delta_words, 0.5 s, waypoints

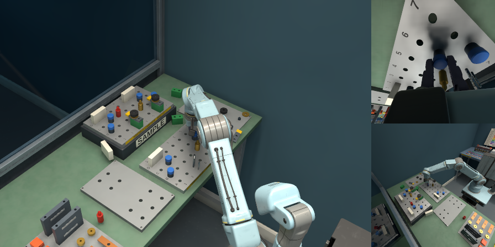R 68 1156 1274, 0 100 2, 99 -1 17, 25. Base. Camera 2070, 2 66 75, 100 -4 0

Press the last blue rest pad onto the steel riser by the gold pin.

R down 1 tipaway 0 close 10 B500500500
